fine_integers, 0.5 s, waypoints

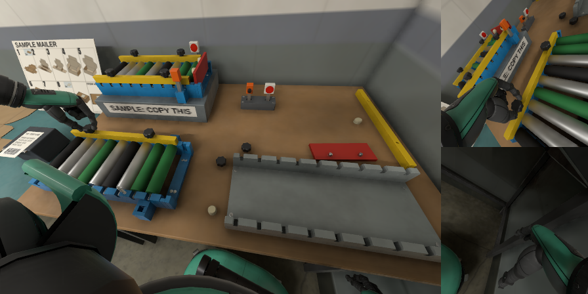R 224 -289 603, 0 0 -100, 100 0 0, 96, tips 15 -12 123, 21 106 124, 4 106 125, -13 107 122, -28 104 102. L 296 563 946, 0 0 -100, -93 35 0, 6, tips 2 -32 125, 29 -61 125, 6 -45 69, -10 -41 62, -22 -41 55. Base. Head 24 42. Camera 148 34 1249, 56 30 -77, 40 -91 -7
22421,-28911,60278,-22209,-22216,-6,9600,1501,-1202,12307,2109,10568,12423,399,10621,12530,-1251,10671,12162,-2812,10438,10221,29589,56262,94603,-17839,25854,29,564,169,-3225,12493,2881,-6096,12517,620,-4483,6905,-984,-4089,6208,-2165,-4083,5523,0,0,0,4188,7315

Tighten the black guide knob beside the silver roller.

22353,-28932,60355,-22205,-22215,-2,9600,1493,-1193,12310,2112,10562,12425,393,10616,12531,-1256,10666,12164,-2815,10434,10224,29681,56272,94591,-17822,25867,13,1572,763,-2511,12453,2280,-6980,12471,615,-4519,6845,-985,-4090,6185,-2127,-4084,5459,25,16,-1,4169,7306
